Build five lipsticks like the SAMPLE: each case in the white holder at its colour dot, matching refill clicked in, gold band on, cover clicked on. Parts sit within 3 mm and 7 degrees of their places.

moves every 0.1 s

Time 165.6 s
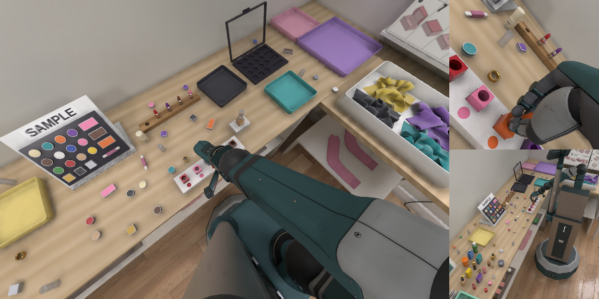C569 R483633293503600505430498572004t515538624i521554624m503560625e548525220 E552569

hold
R500502500
R500502500
hold
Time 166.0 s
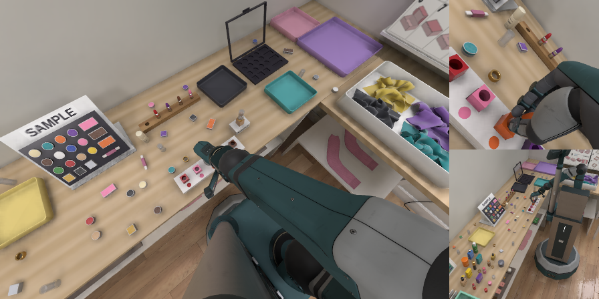C569 R483634293502600505430498572004t515538624i521554624m503560625e548525221 E552569

R500500500t498515494i500497499m502487494
Rt498516494i500496499
hold
hold
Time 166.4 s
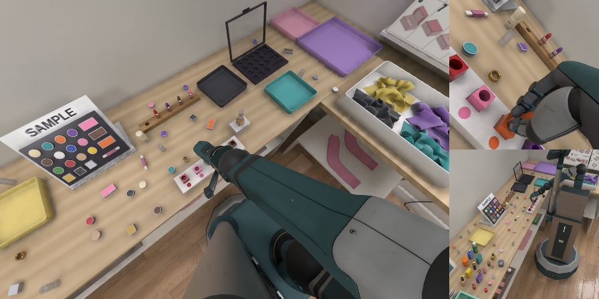C569 R483634293503600505430498572004t515538624i521553624m504560625e548525221 E552569

Ri499497499
hold
Rt498513495i500498499m500489495
Rt499505498i500499499m500496498
Rt500499500i500501500m500501500
Rt500497500i500503500m501503500
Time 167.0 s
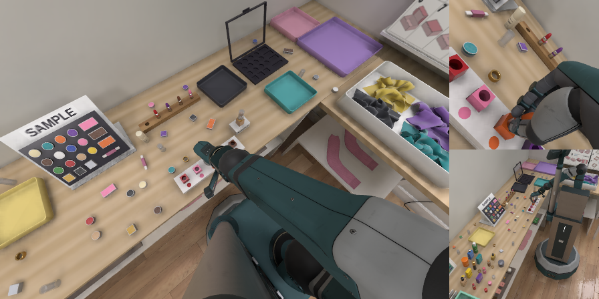C569 R483634293503600505430498572006t515536624i521553624m504561625e548525221 E552569

Rt500495500i500505500m501505500
Rt500486500i500517501m501511499
Ri500516501m500510500
Rt500491500i500511501m500505500
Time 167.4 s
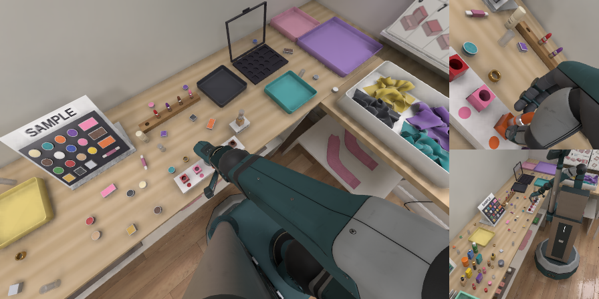C569 R483634293503600505430498572029t515525624i521567625m505571625e548525221 E552569

hold
hold
hold
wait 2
R500497500t501502500
